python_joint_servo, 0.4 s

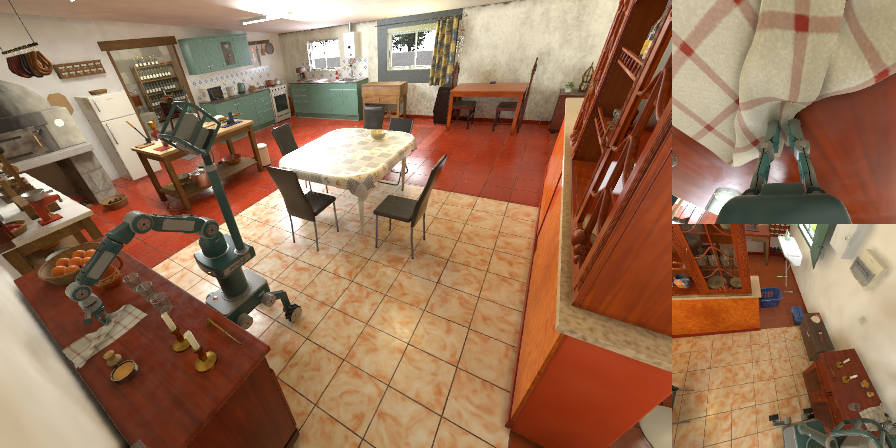R joints -5 47 74 1 61 -60, 634 56 13, -2 2 -100, 90 -43 -2, 9. Base. Camera 614 1484 1000, -64 -53 -56, -58 81 -10
arm.servo_j([-0.084, 0.812, 1.284, 0.022, 1.060, -1.052])
arm.gripper.move(0.009)
base.move(0.000, 0.000, 0.000)

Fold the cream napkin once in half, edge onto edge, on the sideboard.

arm.servo_j([-0.094, 0.791, 1.327, 0.009, 1.032, -1.035])
arm.gripper.move(0.005)
